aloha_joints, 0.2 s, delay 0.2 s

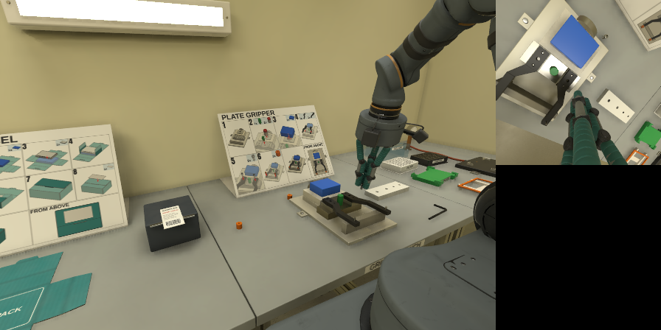R joints 90 -71 14 110 -14 50 -117, 423 -282 941, 21 -8 -97, 97 -6 22, 8. Torso joints 683. Base. Camera -20 238 1222, 88 -34 -34, -38 -93 -4
[1.571, -1.246, 0.245, 1.922, -0.239, 0.866, -2.049, 0.06, 0.683, 0.000, 0.000, 0.000]

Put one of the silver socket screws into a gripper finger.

[1.404, -1.132, 0.364, 1.722, -0.334, 1.204, -2.642, 0.00, 0.683, 0.000, 0.000, 0.000]
